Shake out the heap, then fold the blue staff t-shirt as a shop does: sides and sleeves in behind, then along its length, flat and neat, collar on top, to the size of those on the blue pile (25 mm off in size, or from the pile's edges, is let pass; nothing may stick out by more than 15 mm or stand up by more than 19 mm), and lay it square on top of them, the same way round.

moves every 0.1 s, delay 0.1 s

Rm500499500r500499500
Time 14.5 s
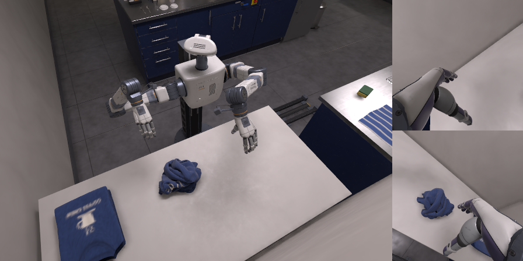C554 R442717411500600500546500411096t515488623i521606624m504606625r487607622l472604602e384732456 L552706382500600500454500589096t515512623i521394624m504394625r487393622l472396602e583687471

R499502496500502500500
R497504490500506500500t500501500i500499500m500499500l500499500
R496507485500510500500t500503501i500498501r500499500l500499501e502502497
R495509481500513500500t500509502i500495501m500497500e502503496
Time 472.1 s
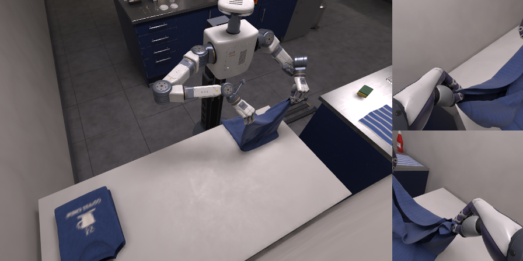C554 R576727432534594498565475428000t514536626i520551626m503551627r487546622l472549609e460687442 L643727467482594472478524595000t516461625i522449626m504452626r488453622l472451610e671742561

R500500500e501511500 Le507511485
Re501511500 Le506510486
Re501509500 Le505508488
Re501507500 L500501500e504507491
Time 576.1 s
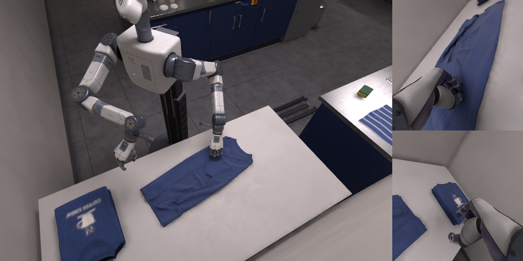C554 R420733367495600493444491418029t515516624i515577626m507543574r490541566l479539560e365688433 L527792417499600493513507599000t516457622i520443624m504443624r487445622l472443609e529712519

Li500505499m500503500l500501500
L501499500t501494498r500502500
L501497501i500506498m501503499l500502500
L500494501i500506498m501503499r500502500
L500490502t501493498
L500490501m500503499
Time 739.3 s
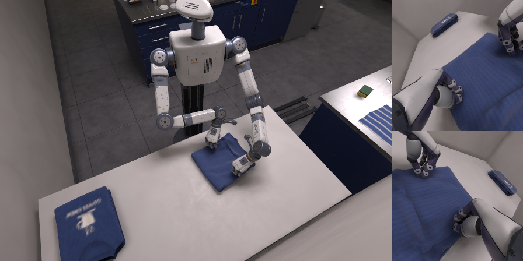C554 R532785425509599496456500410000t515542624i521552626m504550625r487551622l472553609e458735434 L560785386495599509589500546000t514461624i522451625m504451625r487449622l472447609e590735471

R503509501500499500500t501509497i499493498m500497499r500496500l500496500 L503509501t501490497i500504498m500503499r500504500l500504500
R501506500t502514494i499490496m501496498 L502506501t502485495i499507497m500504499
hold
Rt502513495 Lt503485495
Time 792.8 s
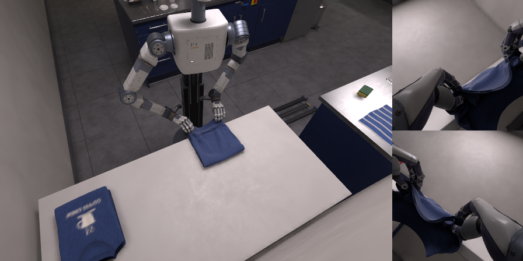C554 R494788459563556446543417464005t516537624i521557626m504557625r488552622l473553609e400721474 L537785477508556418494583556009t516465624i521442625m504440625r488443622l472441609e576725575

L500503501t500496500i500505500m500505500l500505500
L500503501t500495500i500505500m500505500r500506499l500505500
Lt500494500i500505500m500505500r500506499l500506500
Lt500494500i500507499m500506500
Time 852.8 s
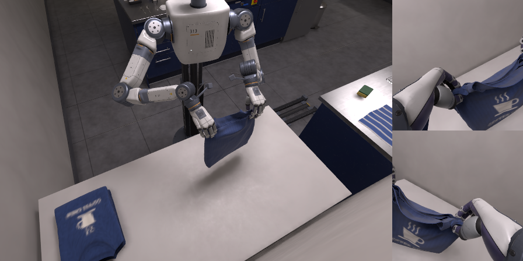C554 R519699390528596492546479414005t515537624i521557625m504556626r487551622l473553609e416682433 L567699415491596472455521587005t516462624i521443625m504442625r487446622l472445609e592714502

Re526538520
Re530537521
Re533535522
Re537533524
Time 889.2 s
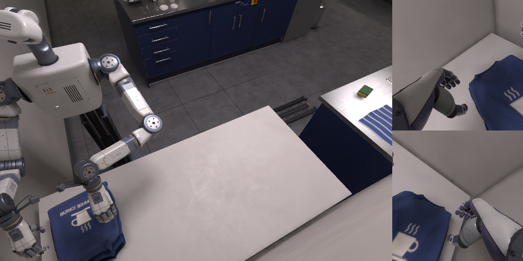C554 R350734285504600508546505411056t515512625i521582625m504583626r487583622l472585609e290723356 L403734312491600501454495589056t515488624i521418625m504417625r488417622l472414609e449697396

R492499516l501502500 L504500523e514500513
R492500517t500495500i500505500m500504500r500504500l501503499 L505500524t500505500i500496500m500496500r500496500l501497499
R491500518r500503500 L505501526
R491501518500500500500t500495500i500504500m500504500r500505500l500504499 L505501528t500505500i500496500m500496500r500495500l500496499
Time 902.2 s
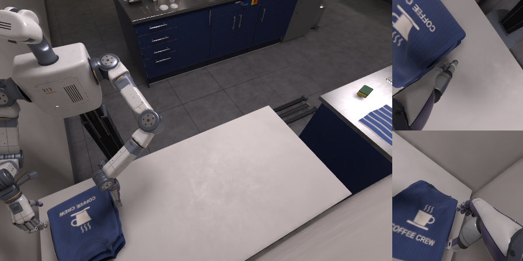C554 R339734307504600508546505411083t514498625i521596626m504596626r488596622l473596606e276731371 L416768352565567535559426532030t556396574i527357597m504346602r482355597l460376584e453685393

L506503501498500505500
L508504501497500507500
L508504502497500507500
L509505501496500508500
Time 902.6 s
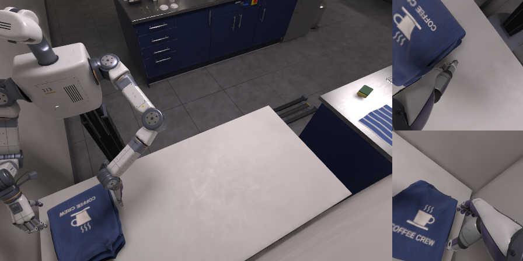C554 R339734307504600508546505411083t514498625i521596626m504596626r488596622l473596606e276731371 L418770352560573533564431535030t556396574i527357597m504346602r482355597l460376584e456685396

L510505501495500509500
L510505500495500510500e517499518
L510506501495501510500
L510507501494501511500
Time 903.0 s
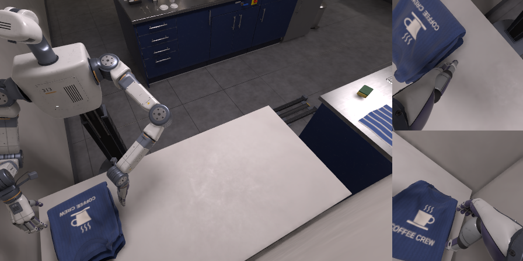C554 R339734307504600508546505411083t514498625i521596626m504596626r488596622l473596606e276731371 L421772352551582528572442539030t556396574i527357597m504346602r482355597l460376584e462686402

R500500500 L509507501494500511500
L509507500494500511500
L508507499494501512500
L507508499494501512500
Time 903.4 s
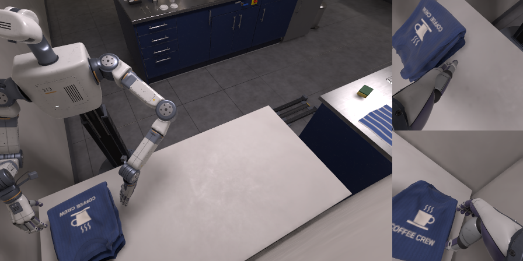C554 R339734307504600508546505411083t514498625i521596626m504596626r488596622l473596606e276730371 L424775352539589521579455542030t556396574i527357597m504346602r482355597l460376584e468687411

L506508499494500512500
L505508499494500512500
L504508498494500513500
L503509497494500513500
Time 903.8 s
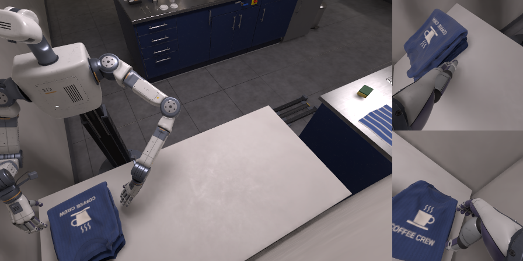C554 R339734307504600508546505411083t514498625i521596626m504596626r488596622l473596606e276730371 L426778351522597512586475545030t556396574i527357597m504346602r482355597l460376584e471691419

L503509497494500513500
L502509498493500512500
L502509497493500512500
L501509497494500511500
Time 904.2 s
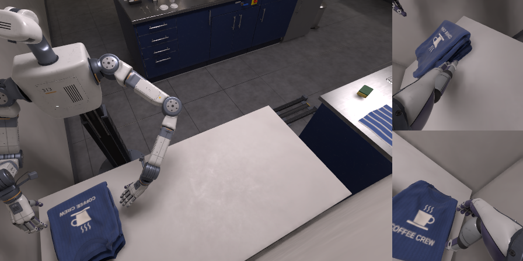C554 R339734307504600508546505411083t514498625i521596626m504596626r488596622l473596606e276730371 L426782350504600503589495546030t556396574i527357597m504346602r482355597l460376584e471696425

L501509497494499511500
L499509497495500511500
L498508497495500511500
L497508496495500510500
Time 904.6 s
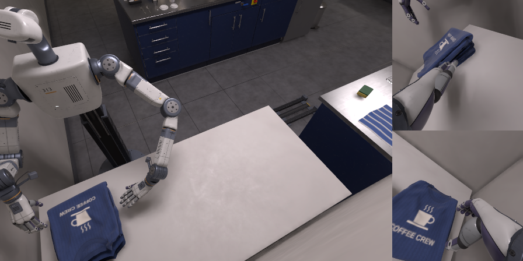C554 R339734307504600508546505411083t514498625i521596626m504596626r488596622l473596606e276730371 L426786348489599495588512546030t556396574i527357597m504346602r482355597l460376584e469703429

L497508497495500509500
L497507497496500508500
L497506497496500508500e491511499
L497506497496500507500e492509498
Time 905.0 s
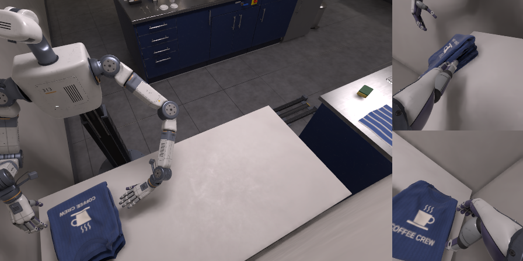C554 R339734307504600508546505411083t514498625i521596626m504596626r488596622l473596606e276730371 L424788347476596488585526545030t556396574i527357597m504346602r482355597l460376584e465710431

L498506498497500506500
L498503498498500504500
hold
hold
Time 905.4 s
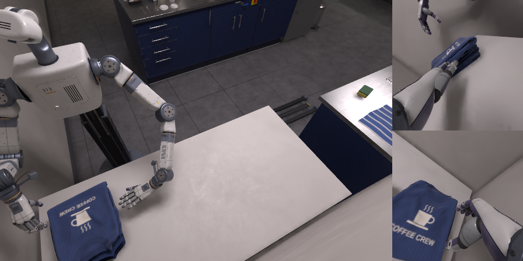C554 R339734307504600508546505411083t514498625i521596626m504596626r488596622l473596606e276730371 L423790345469594484583535543030t556396574i527357597m504346602r482355597l460376584e462713430

hold
L499501500
L497501499
L495501498
L494501497
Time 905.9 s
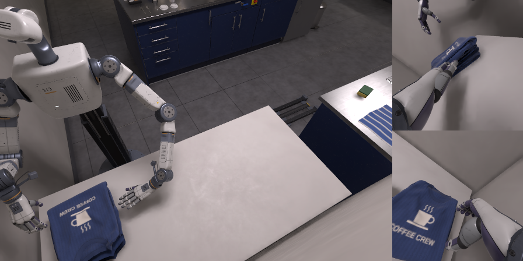C554 R339734307504600508546505411083t514498625i521596626m504596626r488596622l473596606e276730371 L423790345469594484583534543030t556396574i527357597m504346602r482355597l460376584e462713430

L494501497
L495501497
L495501498
L495501498
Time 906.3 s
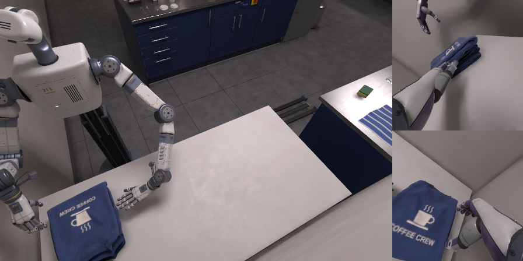C554 R339734307504600508546505411083t514498625i521596626m504596626r488596622l473596606e276730371 L420791344469594484583534543030t556396574i527357597m504346602r482355597l460376584e461714429

L494501498
L494501497
L494501497
L495500497500500499500
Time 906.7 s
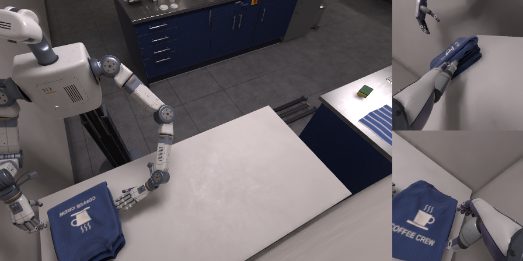C554 R339734307504600508546505411083t514498625i521596626m504596626r488596622l473596606e276730371 L418791343469594484583534543030t556396574i527357597m504346602r482355597l460376584e460714428

L495500497
L495500497
L495501497
L495501497
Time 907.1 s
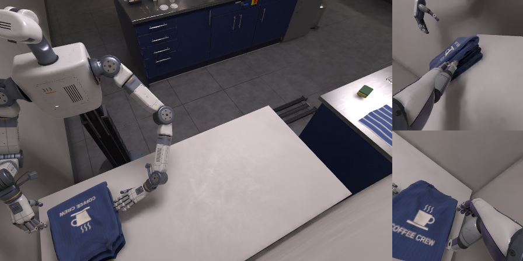C554 R339734307504600508546505411083t514498625i521596626m504596626r488596622l473596606e276730371 L416791342470594484584534543030t556396574i527357597m504346602r482355597l460376584e459715427

L494501497
L494501498
L494501498
L494500497
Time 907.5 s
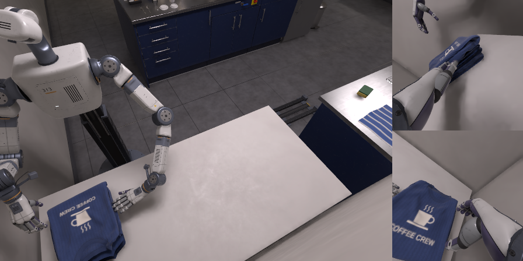C554 R339734307504600508546505411083t514498625i521596626m504596626r488596622l473596606e276730371 L414792341470594484584534543030t556396574i527357597m504346602r482355597l460376584e458715426

L495500497
L495500497
L495501498
L496501498
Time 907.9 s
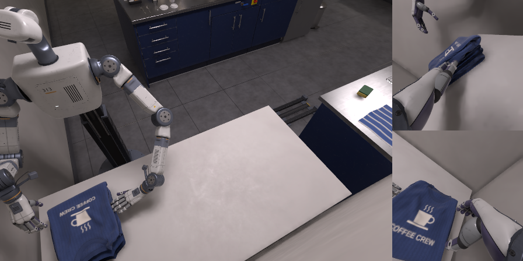C554 R339734307504600508546505411083t514498625i521596626m504596626r488596622l473596606e276730371 L412792339470594484584534543030t556396574i527357597m504346602r482355597l460376584e457716425

hold
hold
Lm500501501
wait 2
L503499502
L506498504
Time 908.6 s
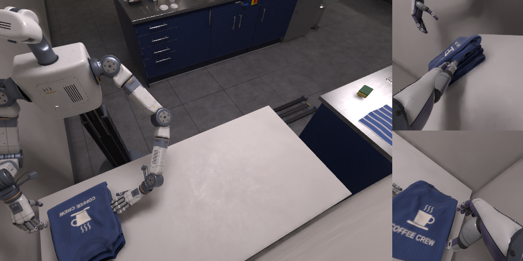C554 R339734307504600508546505411083t514498625i521596626m504596626r488596622l473596606e276730371 L411792339470594484583534543029t556396574i527357597m504347602r482355597l460376584e456716424

L510498505
L511498505500500501500
L513499505e506496504
L514500505
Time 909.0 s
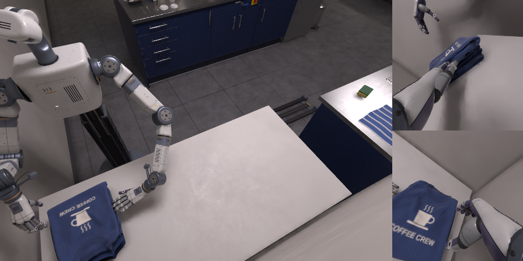C554 R339734307504600508546505411083t514498625i521596626m504596626r488596622l473596606e276730371 L415791341469594484583534543029t556396574i527357597m504347602r482355597l460376584e458715426

L515500505
L515501504
L516501504
L516502503
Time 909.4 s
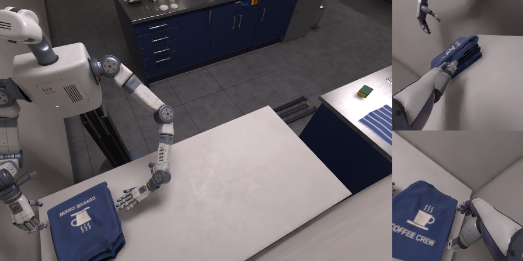C554 R339734307504600508546505411083t514498625i521596626m504596626r488596622l473596606e276730371 L421791343469594484583535543029t556396574i527357597m504347602r482355597l460376584e460714428

L515502502
L513502501
L511502501
L510502501
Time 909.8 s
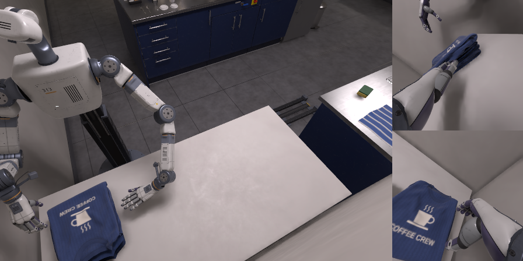C554 R339734307504600508546505411083t514498625i521596626m504596626r488596622l473596606e276730371 L427792344469594484583535543029t556396574i527357597m504347602r482355597l460376584e460714429

L506501500
hold
hold
hold
L501500497500498500500
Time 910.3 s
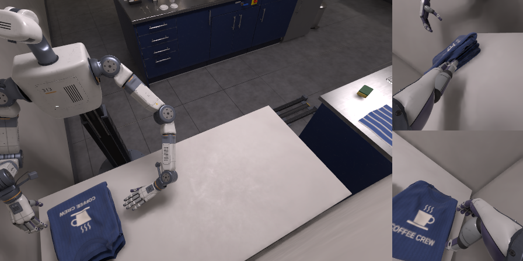C554 R339734307504600508546505411083t514498625i521596626m504596626r488596622l473596606e276730371 L429792344469594484583535543029t556396574i527357597m504347602r482355597l460376584e460714428

L503500493500496500500
L504500490500494499500
L504500487500493499500
L503500485500492500500
